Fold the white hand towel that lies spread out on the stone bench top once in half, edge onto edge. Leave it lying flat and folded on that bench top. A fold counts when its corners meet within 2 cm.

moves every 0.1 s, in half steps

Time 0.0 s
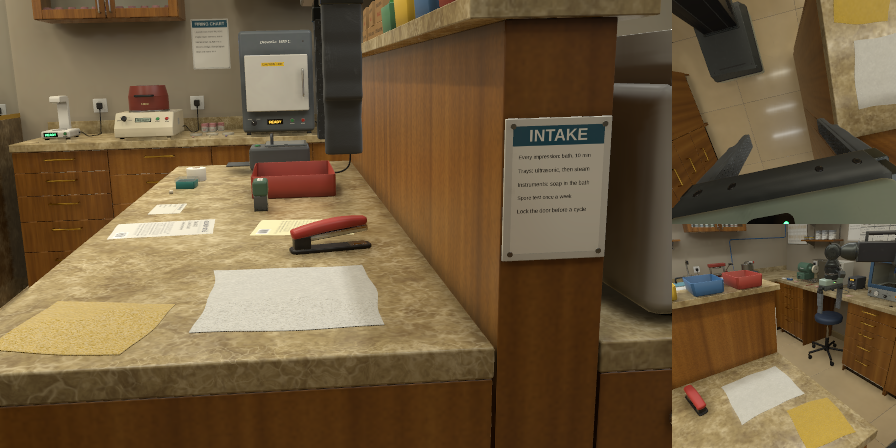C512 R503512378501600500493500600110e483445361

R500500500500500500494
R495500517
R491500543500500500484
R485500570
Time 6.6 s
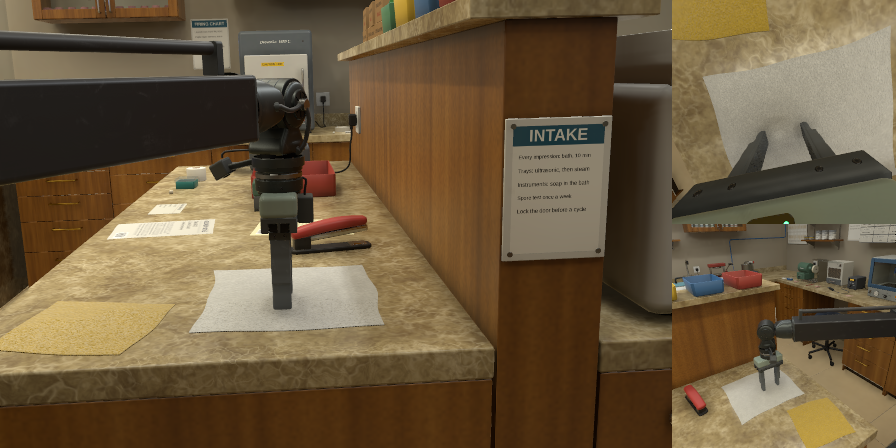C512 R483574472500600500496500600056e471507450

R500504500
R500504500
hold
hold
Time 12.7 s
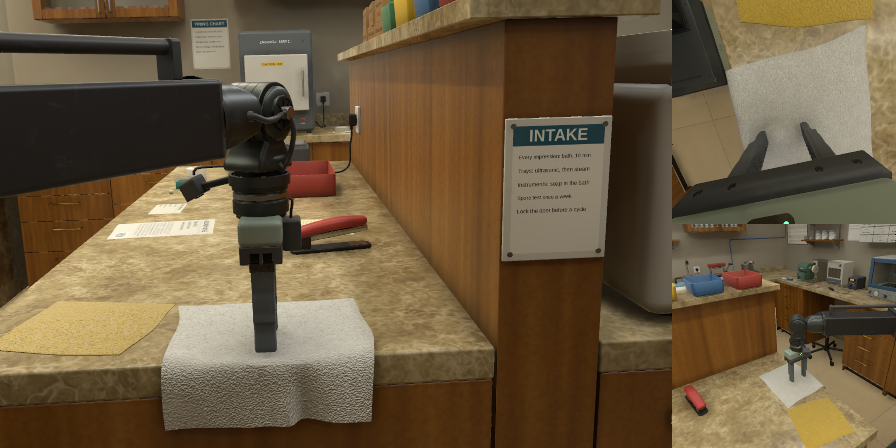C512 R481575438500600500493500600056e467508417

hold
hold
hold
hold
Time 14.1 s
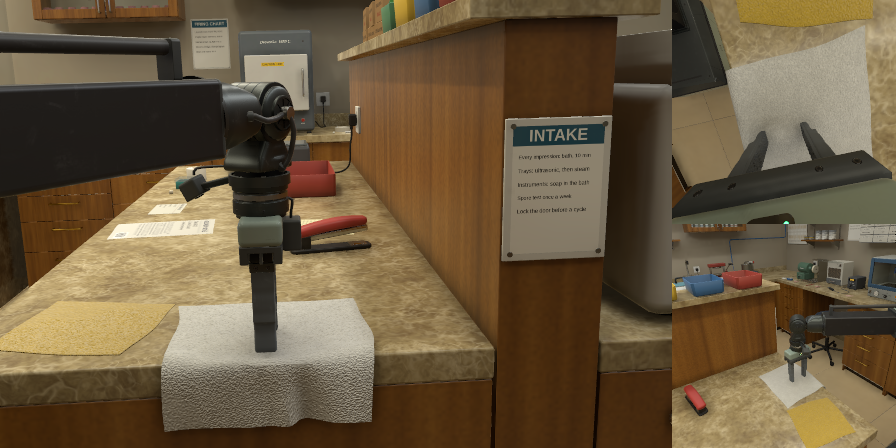C512 R481575438500600500493500600056e467508417

hold
hold
hold
R500502494500498500490
R501502490500498500490
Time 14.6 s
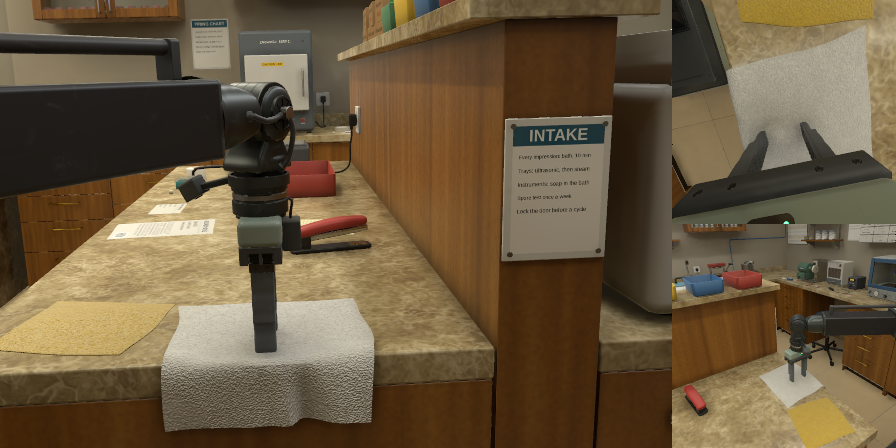C512 R481575438501600500493500600056e467508417

R502502486499500501490
R502502486
R502502486
R504502487500500500490
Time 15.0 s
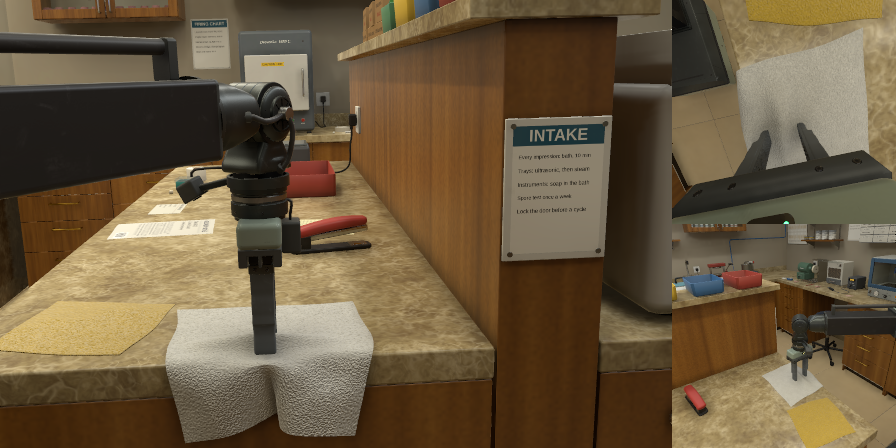C512 R481575435500600500493500600046e467508414

R504502487500500500490
R504502487499500501490
R502502486499500501490
R502502486500500500490
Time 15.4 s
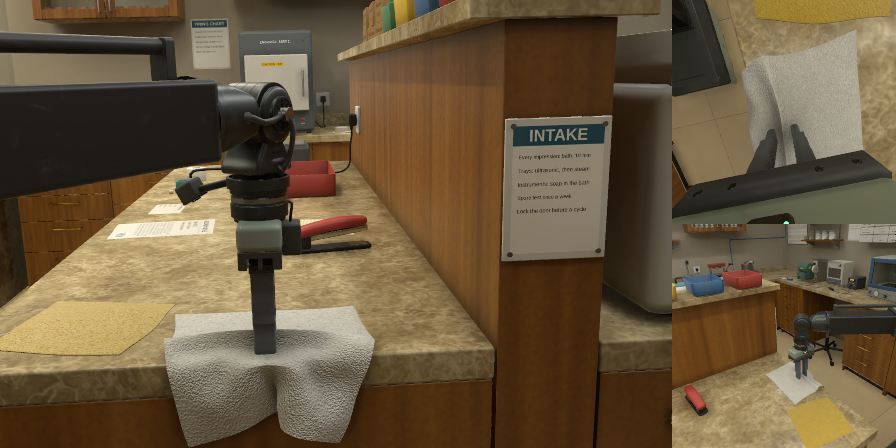C512 R481575433500600500493500600025e467508412

R503502484500500500490
R504502487499500501492
R504502487499500501492
R502502489
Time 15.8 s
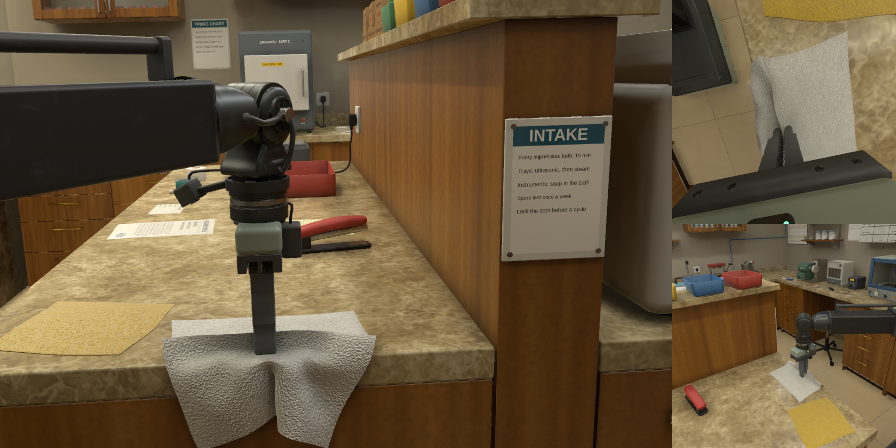C512 R481575430500600500492500600005e467508409

R504502490
R503502494499502501495
hold
hold
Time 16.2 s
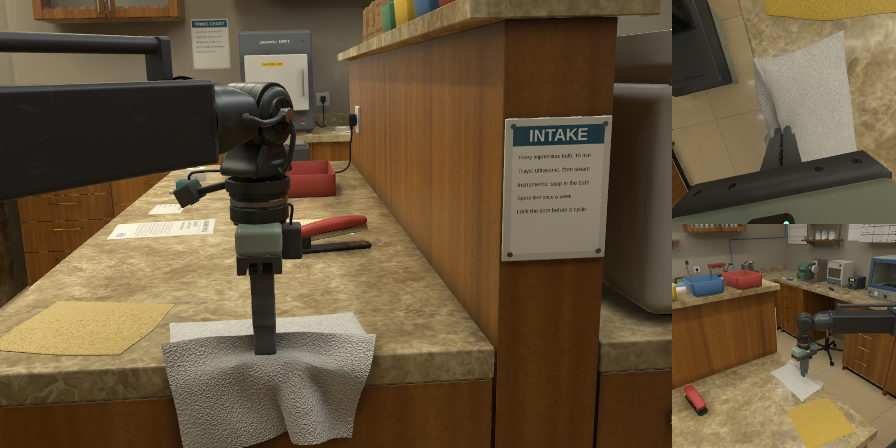C512 R481575429500600500493500600002e467508408

hold
R501494499e500492500
R501480499e500478500
R500464500e500464500
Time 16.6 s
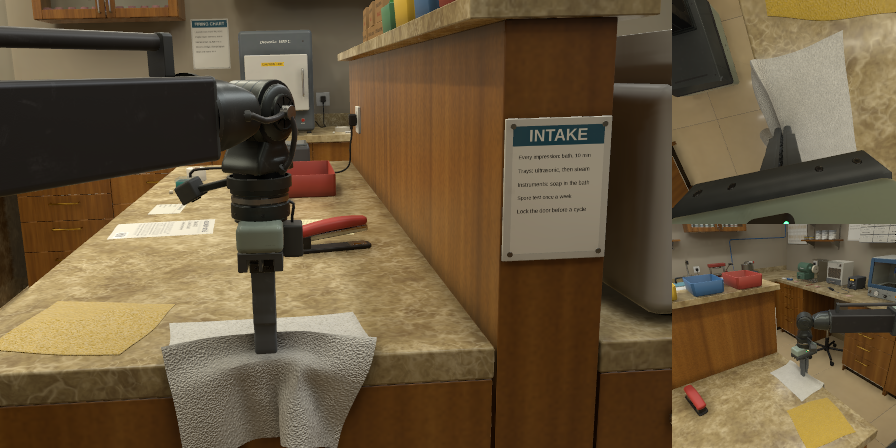C512 R481574429500600500493500600002e467506408

R500460500e500460500
R500470500e499470499
hold
hold
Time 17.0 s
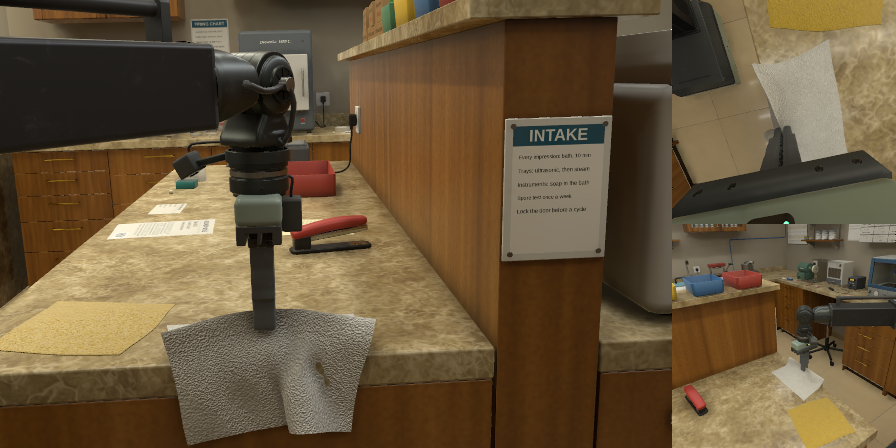C512 R481567429500600500493500600002e467500408

hold
hold
hold
R500498500487498499500
